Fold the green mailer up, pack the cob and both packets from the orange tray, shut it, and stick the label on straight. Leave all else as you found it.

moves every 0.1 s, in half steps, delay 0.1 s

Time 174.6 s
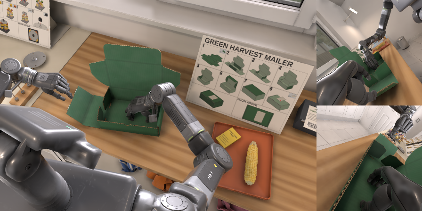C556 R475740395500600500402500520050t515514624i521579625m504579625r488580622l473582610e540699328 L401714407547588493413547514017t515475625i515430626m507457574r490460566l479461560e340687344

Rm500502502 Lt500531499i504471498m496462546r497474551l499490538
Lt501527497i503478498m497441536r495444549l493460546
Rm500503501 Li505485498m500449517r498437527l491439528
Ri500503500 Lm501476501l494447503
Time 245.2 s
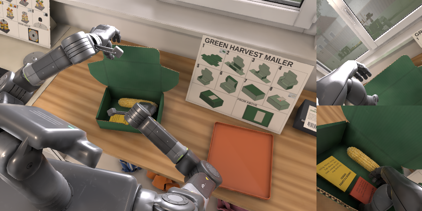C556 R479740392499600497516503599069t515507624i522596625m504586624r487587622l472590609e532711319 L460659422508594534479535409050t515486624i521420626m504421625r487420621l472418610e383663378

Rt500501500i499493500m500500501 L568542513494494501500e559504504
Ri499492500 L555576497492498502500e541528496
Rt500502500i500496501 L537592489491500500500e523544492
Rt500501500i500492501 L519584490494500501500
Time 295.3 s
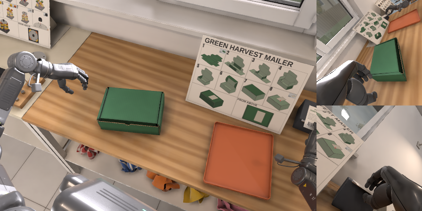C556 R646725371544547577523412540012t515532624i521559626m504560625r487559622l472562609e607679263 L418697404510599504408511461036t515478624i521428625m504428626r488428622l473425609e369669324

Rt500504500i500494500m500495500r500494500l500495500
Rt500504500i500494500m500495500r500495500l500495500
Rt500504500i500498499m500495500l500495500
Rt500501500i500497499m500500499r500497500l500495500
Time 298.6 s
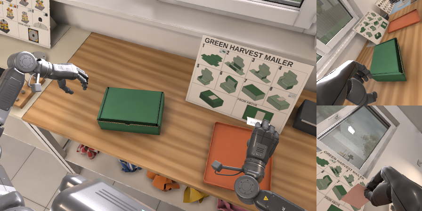C556 R579690356536547581519412543000t514540623i520550625m504552625r488545620l473549609e612670255 L418697404510599504408511461036t515478624i521428625m504428626r488428622l473425609e369669324

R392498519500492500500e458554579
R395500524500492500500e449552579
R396500530500490500500e442548578
R393498534502490499500e435542578
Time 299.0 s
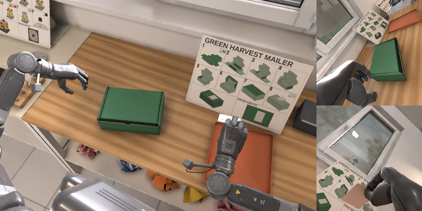C556 R556691360531547582517412544000t514540623i520550625m504552625r488545620l473549609e604681272 L418697404510599504408511461036t515478624i521428625m504428626r488428622l473425609e369669324

R394500536502490499500e429538576
R399500535500490500500e428530570
R400502537498490501500e426526566
R400500537501490502500e422520562
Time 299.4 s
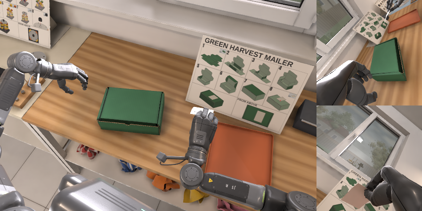C556 R531691369525547585513412545000t514540623i520550625m504552625r488545620l473549609e590689288 L418697404510599504408511461036t515478624i521428625m504428626r488428622l473425609e369669324

R400500537501490502500e419518556
R398500538500492500500e415514554
R399502540500492500500e413510549
R399506540500492500500e413506541
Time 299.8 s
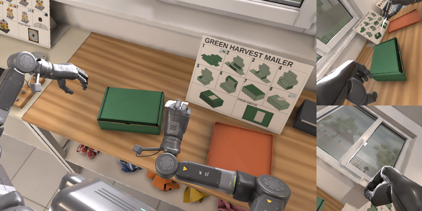C556 R509692379520547586511412546000t514540623i520550625m504552625r488545620l473549609e573693301 L418697404510599504408511461036t515478624i521428625m504428626r488428622l473425609e369669324

R400510542500492500500i500489495m500495497e410504536
R401514543500492500500e409502533
R403516542501492502500e408498528
R407516538501492502500e411496520
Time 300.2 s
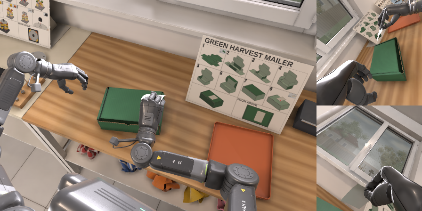C556 R488694389516547587508412546000t514540623i520550625m504551624r488545620l473549609e554694309 L418697404510599504408511461036t515478624i521428625m504428626r488428622l473425609e369669324

R416514533500492500500e417494514
R432514525500494500500e430494508
R462508513
hold
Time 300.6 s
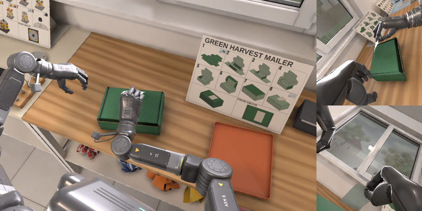C556 R469698397512547588506412546000t515541623i520551626m504552624r488545620l473549609e537693313 L418697404510599504408511461036t515478624i521428625m504428626r488428622l473425609e369669324

hold
hold
hold
hold
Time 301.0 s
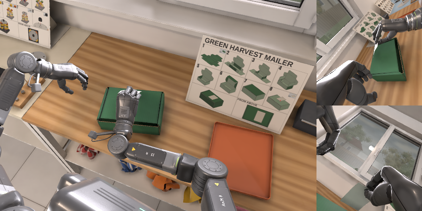C556 R468698398511547588506412546000t515541623i520551626m504552624r488545620l473549609e535693313 L418697404510599504408511461036t515478624i521428625m504428626r488428622l473425609e369669324

hold
hold
R504496498t502516493
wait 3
R502514504500502500500 L534510525499506503500
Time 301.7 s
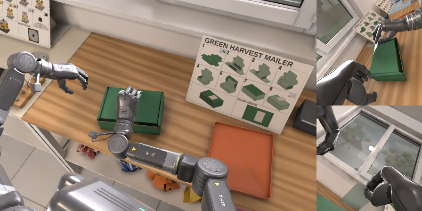C556 R468698398511547588506412546000t514541623i520551626m504552624r488545620l473549609e535693313 L418697404510599504408511461036t515478624i521428625m504428626r488428622l473425609e369669324

R502528508500504500500 L567524550498512505500
R504532507 L591532549497520508500
R503526501 L588530530499526507500
R499526485496500502500 L580524510499532507500
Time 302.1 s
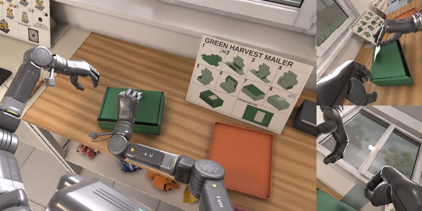C556 R468703399513547587506412546000t514541623i520551626m504552624r488545620l473549609e533694312 L429702412507600502405507469036t515479624i521428625m504428626r488428622l473425609e381670334

R496528475492500502500 L572520498499534507500
R498530474489500501500 L571516494501536506500
R501532477487500500500e501510493 L578520493501534506500
R502528483487500500500e503506496 L589524494500524504500
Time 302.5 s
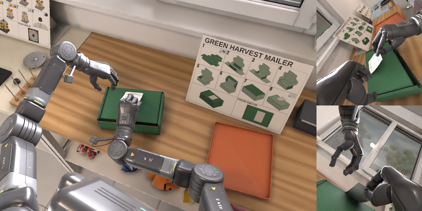C556 R467709395512551585507414551000t514541623i520551626m504552624r488545620l473549609e533697310 L445707413503600500400503493036t515479624i521428625m504428626r488428622l473425609e396669342

R502524487488500502500e500506496 L593528492499514503500
R500518491489500501500 L586526491501506502500
R499510494494500501500 L570522490
Rt502515494 L541512492
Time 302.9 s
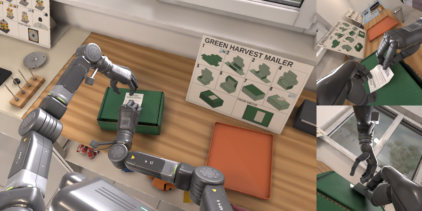C556 R467715393511559580508419558000t514541623i520551626m504552624r488545620l473549609e533699309 L464713411500600500400500506036t515479624i521428625m504428626r488428622l473425609e410670345

R498498496498500501500
R499498498
hold
hold
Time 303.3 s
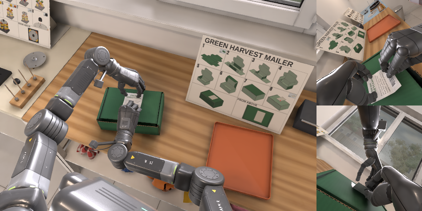C556 R467716393511560579509420559000t514541623i520551626m504552624r488545620l473549609e533699309 L469715410500600500400500506036t515479624i521428625m504428626r488428622l473425609e413672345

hold
L503496496
hold
hold
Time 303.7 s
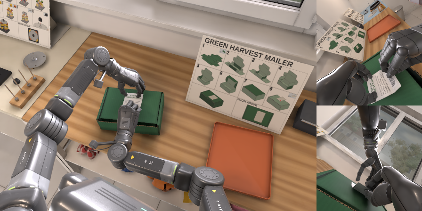C556 R467716393511560579509420559000t514541623i520551626m504552624r488545620l473549609e533699309 L469715410500600500400500506036t515479624i521428625m504428626r488428622l473425609e412672345

hold
L503512496
L503526496
L504530498
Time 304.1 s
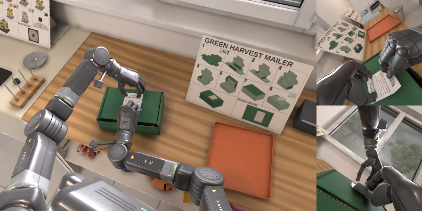C556 R467716393511560579509420559000t514541623i520551626m504552624r488545620l473549609e533699309 L469715410500600500400500506036t515479624i521428625m504428626r488428622l473425609e412672345

L502522499
L502512499
L501510497
hold
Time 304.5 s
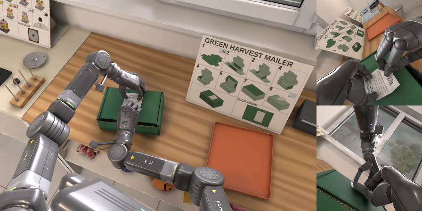C556 R467716393511560579509420559000t514541623i520551626m504552624r488545620l473549609e533699309 L469719410501600500400501506036t515479624i521428625m504428625r488428622l473425609e414674345

hold
Rt501507498i500494498m500497499
Rt501500500i500499500m500499500 Li499499500
Rt500499500i500501500m500501500r500501500l500501500
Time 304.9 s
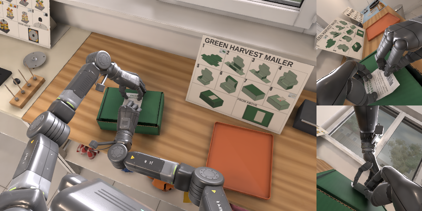C556 R467716393511560579509420559000t514541623i520551626m504552624r488545620l473549609e533699309 L469720410501600500400500506036t515479624i521428625m504428625r488428622l473425609e414674345

Rt500498500i500502500m500502500r500502500l500502500
Ri500503500m500503499r500503500l500503500 Lt499499500
Rt500498500i500508502m500503500r500504500l500504500 Li500499500
Rt501492500i500517500m500509500r500511501l500511500 Lm499499501
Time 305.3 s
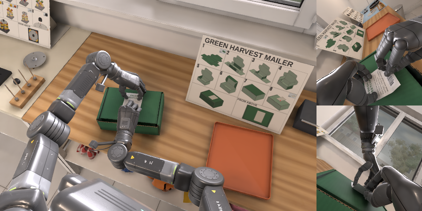C556 R467716393511560579509420559000t514538624i520550625m504554624r488547620l473551609e532699309 L469720410501600500400500506036t515479624i520428625m504428625r488428622l473425609e414674345

Rt501489500i500514499m500508501r500509500l500513500 Lt499498500m499498501
Rt501489501i501508499m500506501r500510501
Rt501492501i501501500r500508501l500506500 Li501500500m500498501
Ri501499500
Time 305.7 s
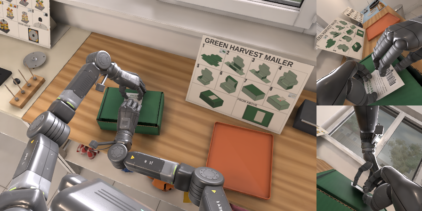C556 R467716393511560579509420559020t515528624i520564625m504562625r488558620l473563609e533699309 L469720410500600500400500506036t515479624i520427625m504428625r488428622l473425609e414674345

hold
R501496488t501499500
R498496471t501500500 Lm500498501
R496490450t500501500 Lt499498500
